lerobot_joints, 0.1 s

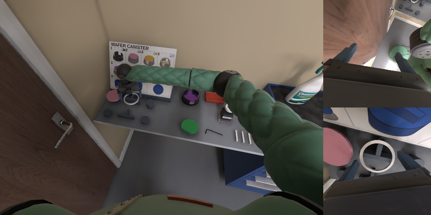R joints 67 10 -89 83 -116 83 -117, 761 178 913, 7 2 -100, 21 -98 0, 110. L joints 150 -6 30 141 32 90 -162, -8 456 1542, 47 19 -86, 0 -98 -21, 110. Torso joints 841. Base. Head -2 52. Camera 138 0 1593, 62 -2 -79, -3 -100 0
{"right_j1.pos": 67.3, "right_j2.pos": 9.6, "right_j3.pos": -88.6, "right_j4.pos": 83.0, "right_j5.pos": -116.0, "right_j6.pos": 82.6, "right_j7.pos": -117.4, "right_grip.pos": 100, "left_j1.pos": 150.4, "left_j2.pos": -6.3, "left_j3.pos": 30.4, "left_j4.pos": 141.1, "left_j5.pos": 32.5, "left_j6.pos": 89.7, "left_j7.pos": -162.0, "left_grip.pos": 100, "t1.pos": 840.8, "forward.pos": 0.0, "left.pos": 0.0, "turn_left.pos": 0.0, "pan.pos": -1.7, "tilt.pos": 51.6}

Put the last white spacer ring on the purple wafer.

{"right_j1.pos": 67.2, "right_j2.pos": 9.3, "right_j3.pos": -88.9, "right_j4.pos": 82.5, "right_j5.pos": -116.1, "right_j6.pos": 82.6, "right_j7.pos": -117.5, "right_grip.pos": 100, "left_j1.pos": 150.5, "left_j2.pos": -6.3, "left_j3.pos": 30.4, "left_j4.pos": 141.1, "left_j5.pos": 32.5, "left_j6.pos": 89.7, "left_j7.pos": -162.0, "left_grip.pos": 100, "t1.pos": 840.9, "forward.pos": 0.0, "left.pos": 0.1, "turn_left.pos": 0.0, "pan.pos": -1.7, "tilt.pos": 51.6}
